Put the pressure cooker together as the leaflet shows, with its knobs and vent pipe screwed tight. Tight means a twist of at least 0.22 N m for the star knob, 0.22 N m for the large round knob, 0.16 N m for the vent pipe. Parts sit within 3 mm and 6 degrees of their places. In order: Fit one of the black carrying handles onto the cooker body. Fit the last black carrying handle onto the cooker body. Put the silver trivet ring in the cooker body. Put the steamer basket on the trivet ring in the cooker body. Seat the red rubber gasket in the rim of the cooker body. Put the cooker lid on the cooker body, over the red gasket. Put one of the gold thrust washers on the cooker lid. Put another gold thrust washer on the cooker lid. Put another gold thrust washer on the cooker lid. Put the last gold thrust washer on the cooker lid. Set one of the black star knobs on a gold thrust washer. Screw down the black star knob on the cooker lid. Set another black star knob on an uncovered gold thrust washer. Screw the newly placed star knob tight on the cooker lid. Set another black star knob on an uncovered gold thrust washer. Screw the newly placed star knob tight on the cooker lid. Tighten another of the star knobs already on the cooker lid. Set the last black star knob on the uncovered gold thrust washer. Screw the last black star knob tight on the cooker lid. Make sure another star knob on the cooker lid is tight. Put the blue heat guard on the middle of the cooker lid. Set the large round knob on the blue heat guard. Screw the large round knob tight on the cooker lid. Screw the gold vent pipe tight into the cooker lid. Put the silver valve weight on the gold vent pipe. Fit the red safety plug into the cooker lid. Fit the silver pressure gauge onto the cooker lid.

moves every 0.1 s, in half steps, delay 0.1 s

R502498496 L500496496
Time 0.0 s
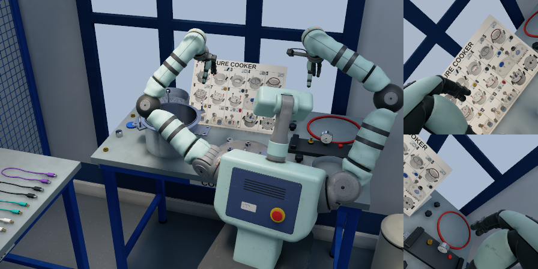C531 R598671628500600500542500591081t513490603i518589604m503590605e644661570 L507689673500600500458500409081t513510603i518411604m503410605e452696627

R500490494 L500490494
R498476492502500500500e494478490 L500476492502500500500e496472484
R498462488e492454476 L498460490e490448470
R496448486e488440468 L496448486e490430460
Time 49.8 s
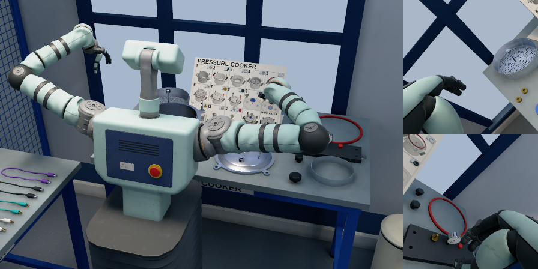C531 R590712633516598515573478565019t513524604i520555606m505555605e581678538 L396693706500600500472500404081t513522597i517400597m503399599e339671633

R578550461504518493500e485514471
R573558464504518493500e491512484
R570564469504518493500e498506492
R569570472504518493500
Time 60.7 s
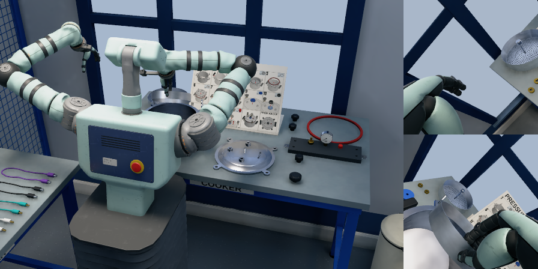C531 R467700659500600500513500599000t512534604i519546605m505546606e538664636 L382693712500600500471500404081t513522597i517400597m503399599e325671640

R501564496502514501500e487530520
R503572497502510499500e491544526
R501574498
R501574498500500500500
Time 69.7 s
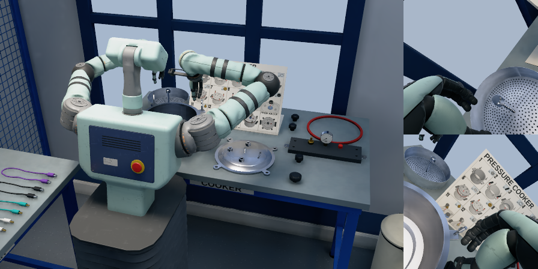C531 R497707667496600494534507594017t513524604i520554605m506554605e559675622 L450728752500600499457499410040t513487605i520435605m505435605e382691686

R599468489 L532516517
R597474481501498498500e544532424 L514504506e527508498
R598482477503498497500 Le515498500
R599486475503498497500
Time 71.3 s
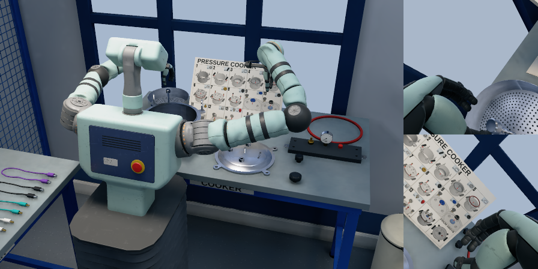C531 R564693658499600500529500596017t513524604i520554605m506554605e574677568 L459732757500600500456500410040t513487605i520435605m505435605e394694686

hold
R495498497 L495496497
R493496498
L496496499
R497498497
L497496497
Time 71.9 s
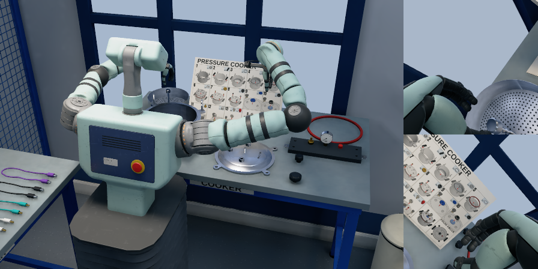C531 R563693658500600500529500596017t513524604i520554605m506554605e574677568 L459732758500600500456500410040t513487605i520435605m505435605e394694686

hold
R497496497 L495506497
L495522497
L496534499
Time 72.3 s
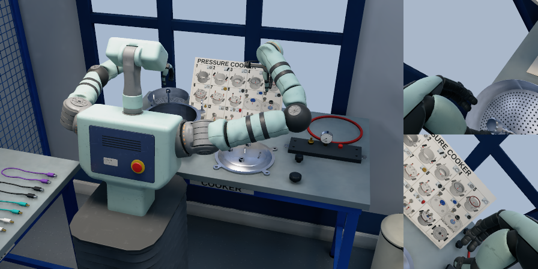C531 R564693657499600500529500596017t513524604i520554605m506554605e574677568 L459733757500600500456500410040t513487605i520435605m505435605e393694686

L496542499
L497540497500502500500
L499530496
L497516497t500495500i500505500m500505500
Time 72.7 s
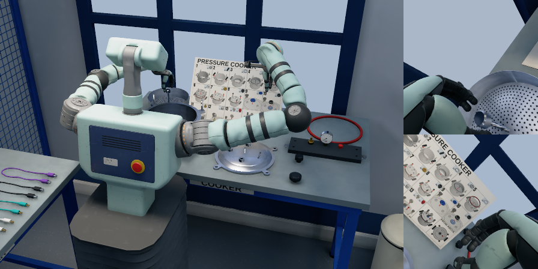C531 R563693658499600500529500596017t513524604i520554605m506554605e574677568 L458742758500600500455500411040t513487605i520435605m505435605e393699686

L497506497
L497500497t500495500m500505500
Lt500496500i500504500m500504500
Lt500496500i500504500m500504500
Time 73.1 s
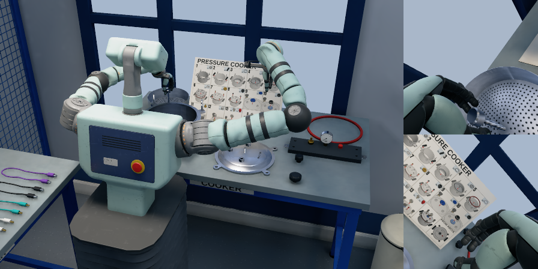C531 R563693657499600500529500596017t513524604i520554605m506554605e574677568 L458744757500600500455500411030t513482605i520439605m505439605e393700686

Lt500496500i500504500m500504500
Lt500495500i500504500m500504500
Lt500495500i500504500m500504500
Lt499495500i500504500m500499500
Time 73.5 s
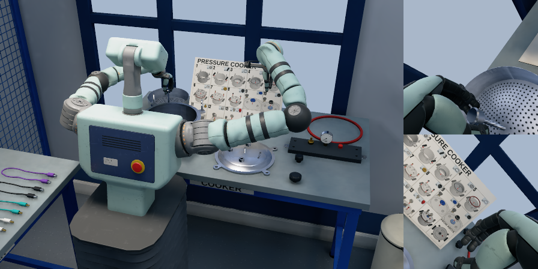C531 R563693658499600500529500596017t513524604i520554605m506554605e574677568 L458744758500600500455500411021t513478605i520444605m505444605e393700686

Lt499495500i500504500
Lt500496499i500501500m500503499
Lt501489496i499504498m500507498
L498498499t501490496i499505498
Lt501489496i499506498
Lt502488496
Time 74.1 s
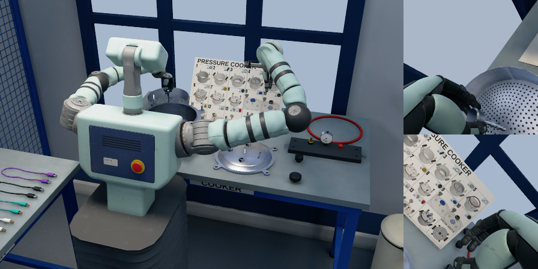C531 R563693657499600500529500596017t513524604i520554605m506554605e574677568 L458745758500600500455500411015t513474604i520446605m505446605e393700686

Lt502487496m500506498
Li499506498
Lt502486496
L497488497
L497474497t502485495i499506498m500507498
L496456495t502485495i499507498
L494442487499502498500t501483494i498509498m500508497
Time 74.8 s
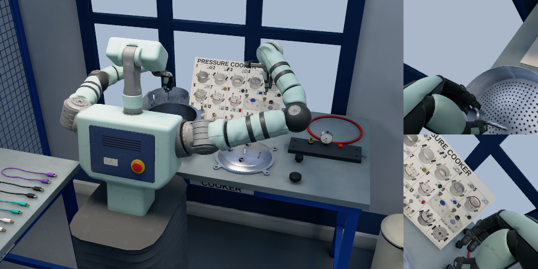C531 R563693658499600500529500596017t513524604i520554605m506554605e574677568 L458742758500600500455500411015t514473604i520446605m505446605e393699686

L486428475500508500500
L479416458500516500500t501482493m500509496
L474410449500518500500t501482494i499510497
L473406445500520500500e454456493
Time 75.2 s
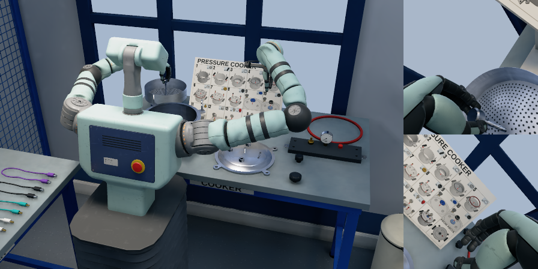C531 R564693658499600500529500596017t513524604i520554605m506554605e574676568 L456726751500600500448500415014t514473604i520446605m506446605e386693686

L473406445498522499500e457454490
L473404445498522499500
L475406443498522501500
L479408437498524501500
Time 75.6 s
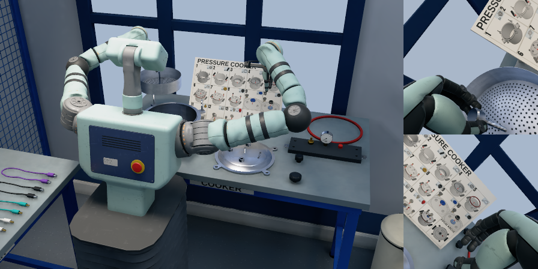C531 R563693658499600500529500596017t513524604i520554605m506554605e574677568 L450706740501600501435501424014t514473604i521447605m506446605e375683684

L489418428498524501500
L500434416498522501500
L512450407498522501500
L523466401498522501500
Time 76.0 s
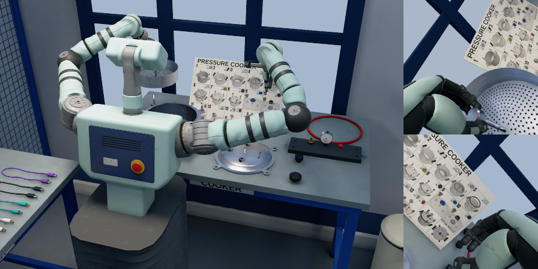C531 R563693658499600500529500596017t513524604i520554605m506554605e574677568 L449691723500600501423501436014t514473604i521447605m506446605e369676681

L532482398498522499500
L534490398498522499500
L534498398498522501500
L534506398498520501500
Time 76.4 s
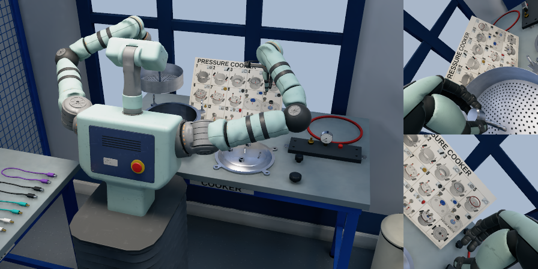C531 R563693658499600500529500596017t513524604i520554605m506554605e574677568 L456689701500600501414500450014t514473604i521447605m506446605e368672679

L536510397498520499500
L537516399498522499500
L533526407498522501500
L526542419498524501500
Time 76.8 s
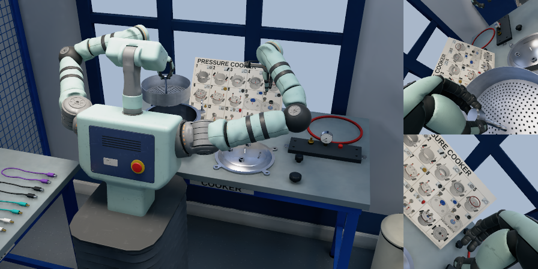C531 R563693657499600500529500596017t513524604i520554605m506554605e574677568 L464693680500600500407500464014t514473604i521447605m506446605e371671680

L518546442498520499500
L508542472498514499500
L500526492
L497508497
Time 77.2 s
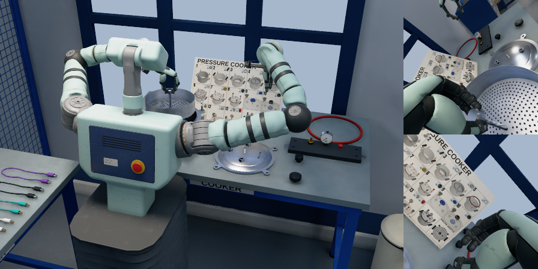C531 R564693658499600500529500596017t513524604i520554605m506554605e574677568 L468703670500600500403500476014t514473604i521447605m506446605e375675682

L497498497
hold
hold
L496510499501502498500
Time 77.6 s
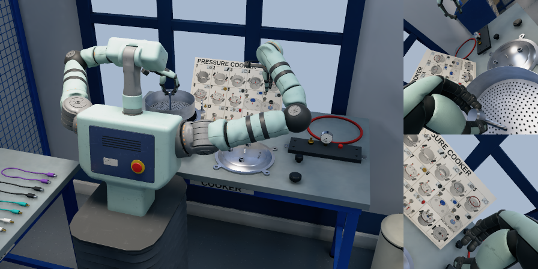C531 R563693657499600500529500596017t513524604i520554605m506554605e574677568 L468703670500600499403500476014t514473604i521447605m506446605e375676682

L494526500501502496500
L493542498499500496500
L495558497
L497572497
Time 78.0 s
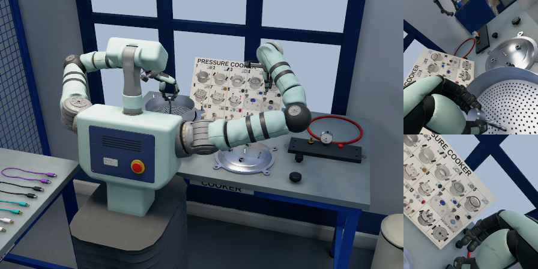C531 R563693658499600500529500596017t513524604i520554605m506554605e574677568 L467710670502600499403502477014t514473604i521447605m506446605e373681683

L499578496
L498568499
L498554499
L497536497
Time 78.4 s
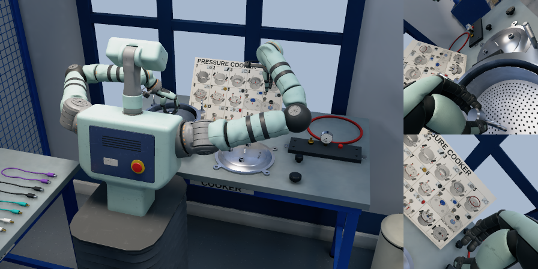C531 R564693658499600500529500596017t513524604i520554605m506554605e574677568 L467728670502600499403502477014t514473604i521447605m506446605e373692684

L497522497
L498516499
L498512499
L498504499
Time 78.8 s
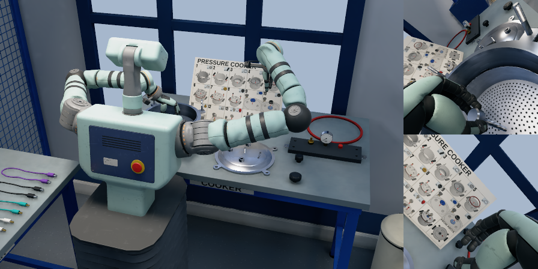C531 R563693657499600500529500596017t513524604i520554605m506554605e574677568 L467734670502600499403502477014t514473604i521447605m506446605e373697684

L498498499
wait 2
Lt501491497i499505498m499505498
Lt501500500i500501500m500501500
Lt500501500i500499500m500499500
Lt500501500i500498500m501498500
Lt500501500i500498500m500498500
Lt500502500i500497500m500497500
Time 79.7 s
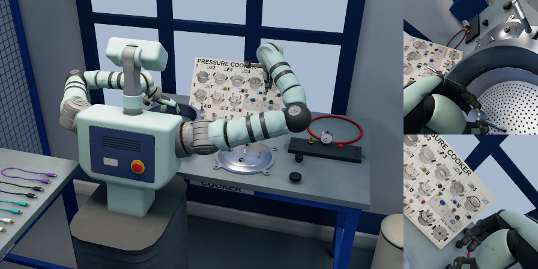C531 R563693657499600500529500596017t513524604i520554605m506554605e574677568 L467735670502600499403502477019t514476605i521445605m506444605e373698684

Lt499509500i500492500m500492500
Lt499509500i499492500
hold
hold
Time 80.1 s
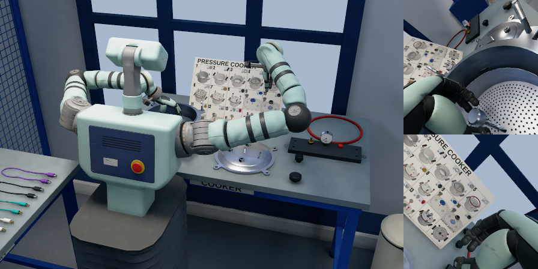C531 R563693657499600500529500596017t513524604i520554605m506554605e574677568 L467735670502600499403502477034t513483605i521437606m506437605e372698684

Ri500501500
Rt499496502i500506502m499496498 Lm499500500
Rt499485502i498518502m499486487
Rt499474500i497528500m499482470
Rt501471498i495527497m500489465
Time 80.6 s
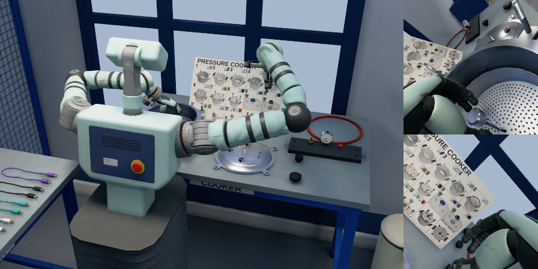C531 R563693657499600500529500596023t512519606i519562607m505548601e574677568 L467735670502600499403502477037t513485605i520436606m505436605e372698684

Rt501479497i495517496
Rm501500489
Rt500496499m501500495
Ri499501500m500500496
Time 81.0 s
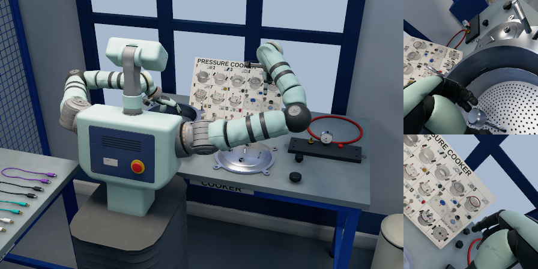C531 R563693657499600500529500596059t513491604i514588604m505537566e574677568 L467735670502600499403502477037t513485605i520436606m505436605e372698684

hold
Rm500500499
R499500498t500503501i500492501 L498494499
R509508502500504500500t500508501i500488497 L498480499
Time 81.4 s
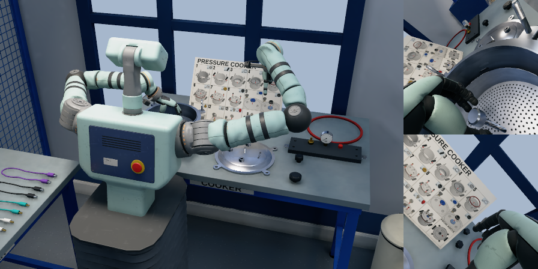C531 R563693657499600500529500596061t513489603i513589604m505537562e574677568 L467735670502600499403502477037t513485605i520436606m505436605e372698684

R523522508500508500500t500511497i500489493 L492464502500498500500
R543542516500514500500t500512492i500489487 L478452517500490500500
R559556524502520499500t500511487i500490490 L462446534500482500500
R567562528501524498500t500510489i501490494 L448442549500476500500
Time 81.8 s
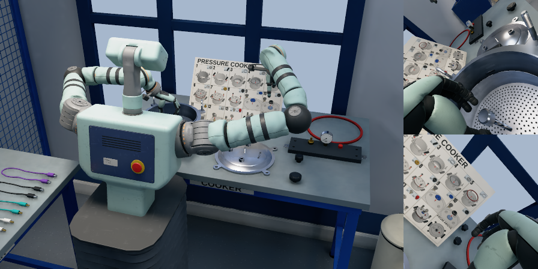C531 R569699660499600500535501594040t513502601i513573597m505537562e575679569 L465728672502600499404502473037t513485605i520436606m505436605e370693684

R569562529499524498500t500511493i501490498 L438440556500472500500
R572562531499524498500t501510497i501495500 L430442559500470500500
R574562532501524498500t501510499i500495500 L427446555501470502500
R572566531501524498500t500502500i500496500 L422452553501470502500
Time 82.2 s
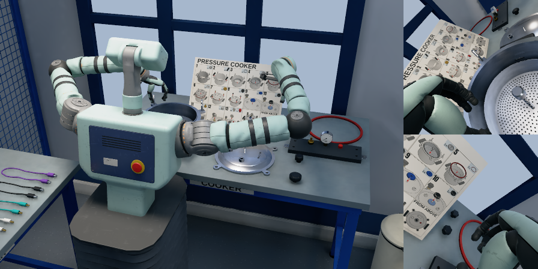C531 R585713667499600500551501586021t513515591i514561591m505537562e577687574 L453716684503600500411502454037t513485605i520436606m505436605e357684678

R569570527501526498500 L419454549501468502500
R564572527501526498500t500499500 L414460547501468502500
R562574527501524498500t501503500 L409466544501470502500
R562574527501524496500t501504500 L405472539501470502500
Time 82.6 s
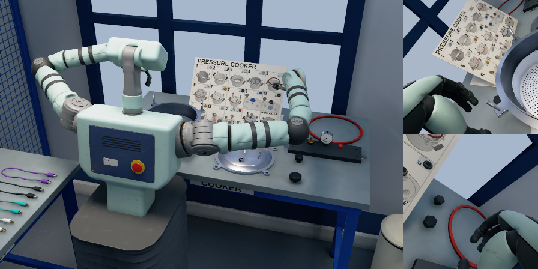C531 R601729673499600500566501575017t514518591i514557591m505537562e578698583 L435706695502600500424502435037t513485605i520436606m505436605e344677668

R564574527501524496500t500501500i500498500 L402476536501470502500
R564570527501524498500t500503499i501495499m500500498 L401482532501470502500
R559562524501522498500t500500499i500499500m499500500 L400484528499468502500
R543544518501516496500t500501500i500502500m500500501 L399480524499468502500
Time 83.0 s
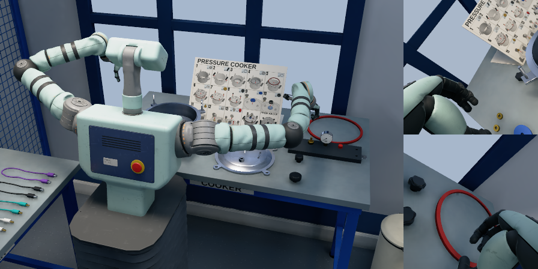C531 R616746680499600500578501562012t514521590i515555591m505537562e575708594 L414702704501600501441501419037t513485605i520436606m505436605e333674656

R526526511499510496500 L401476524501470502500
R512510505 L404470522501472502500
L412466520501474502500
L435472513500480500500
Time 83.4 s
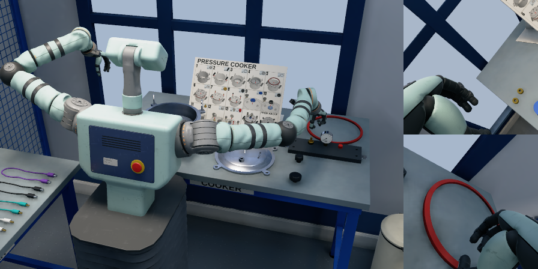C531 R623753683500600499583501555012t514522590i515557591m505536563e572712602 L392697709500600500461501408037t513485605i520436606m505436605e326672643

L462482507500488500500
L484490503501494502500
L496496499
hold
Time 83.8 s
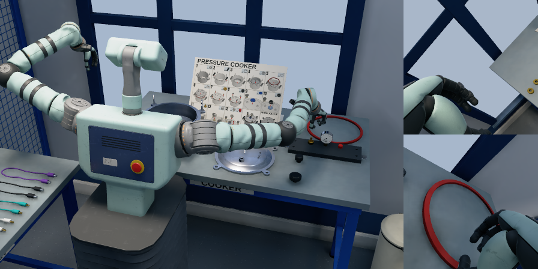C531 R623753683500600499583500555012t514522590i515557591m505537563e572712602 L382693712500600500471500404037t513485605i520436606m505436605e324671640

hold
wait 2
R499496498
L502498499
R499496498
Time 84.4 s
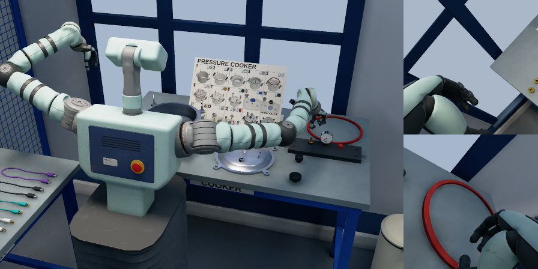C531 R623753683500600499583500555012t514522590i515557591m505537563e572712602 L383693712500600500471500404037t513485605i520436606m505436605e324671640

R499496498
hold
hold
R499508498
R499524498502500501500
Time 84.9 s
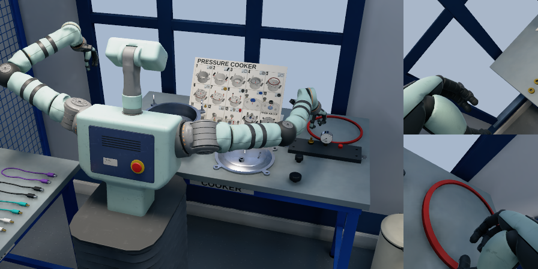C531 R623753683500600500583500555012t514522590i515557591m505537563e572712602 L383693712500600500471500404037t513485605i520436606m505436605e325671640

R499540498
R498550499
R498544499
R499530498
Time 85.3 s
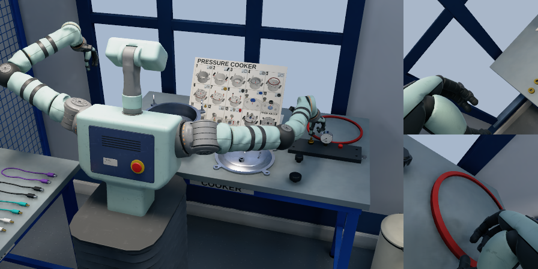C531 R623762683500600500583500555012t514522590i515557591m505537563e571715603 L383693712500600500471500404037t513485605i520436606m505436605e325671640

R499514498t500505500i500496500
R497506497
R497500497i500496500
Ri500496501
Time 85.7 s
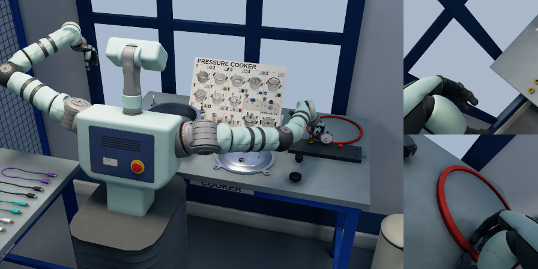C531 R623767683500600501583500555007t514526590i515554591m505537563e570718603 L383693712500600500471500404037t513485605i520436606m505436605e325671640

Ri500496501
Rt500501500i500495500
Rt501502500i501495500
Rt501503500i501495500
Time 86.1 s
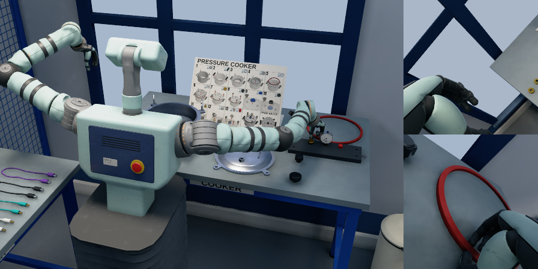C531 R623767683500600501583500555003t514528590i515549592m505537563e570718603 L383693712500600500471500404037t513485605i520436606m505436605e325671640

Rt500503500i500501500
Rt500502498i500497498m500500499
Rt501508495i501492495m500500497
Rt502513492i503487492
Ri503487492m500500497
R499486498t502514493i503486492m500500497
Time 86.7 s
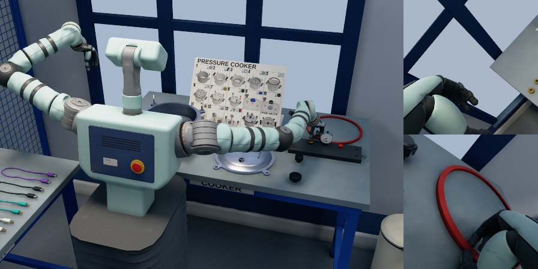C531 R623767683500600501583500555000t515529590i516547591m505537560e570718603 L383693712500600500471500404037t513485605i520436606m505436605e325671640

R502470499
R504450501t502514492m500500497
R505434503
R507426504
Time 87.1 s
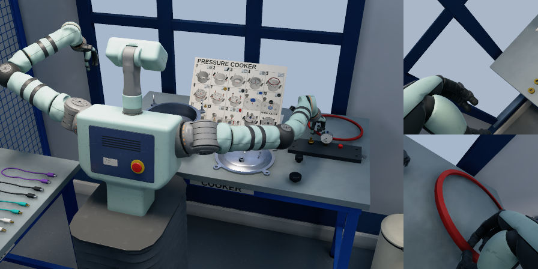C531 R624760684500600501583500555000t515529590i515547592m505537556e571715603 L383693712500600500471500404037t513485605i520436606m505436605e325671640

R510424505i503486489m500500498
R513426509
R518428511
R520428513t502513494i503485490m500501498
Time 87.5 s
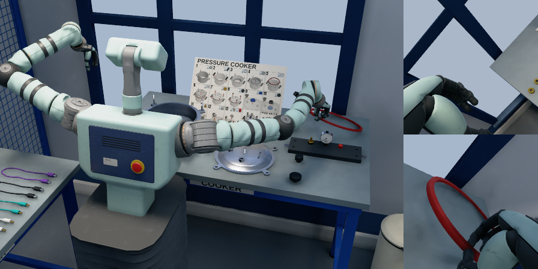C531 R627744685499600500583500555000t514531589i516546592m506537554e570708607 L383693712500600500471500404037t513485605i520436606m505436605e325671640

R519426513
R510418505
R497408497501498498500
R485402484499488498500
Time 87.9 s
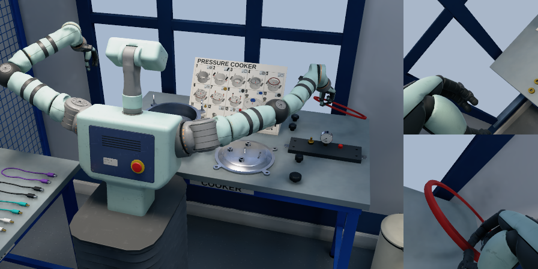C531 R630728688499600501583501556000t514531589i515546592m506538553e566698617 L383693712500600500471500404037t513485605i520436606m505436605e325671640

R472402471499474498500
R464402465500466500500
R462402463500466500500e516468462
R460400464500466500500
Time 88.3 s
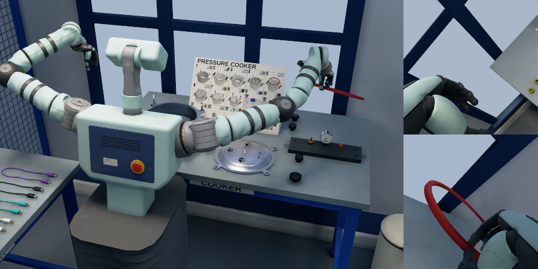C531 R625706682500600500571500571000t514531589i515546592m506538553e570692610 L383693712500600500471500404037t513485605i520436606m505436605e324671640

R458398465501464502500
R456400465501464502500
R456402465500464500500
R451408469500462500500t503512495i504484488
